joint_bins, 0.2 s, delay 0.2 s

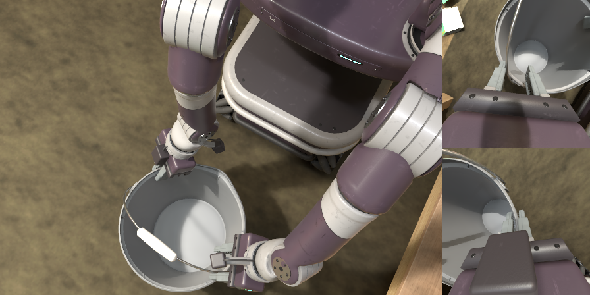R joints -12 54 28 96 45 -28 6, 478 -175 244, 41 -25 -88, -62 -78 -7, 13. L joints -5 54 28 65 66 27 56, 586 47 308, 28 -45 -85, -93 -36 -11, 43. Torso joints 207. Camera 602 46 1148, -26 -14 -96, -51 86 1

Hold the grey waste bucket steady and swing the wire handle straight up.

128 128 128 128 128 128 128 20 127 127 127 130 121 126 126 30 128
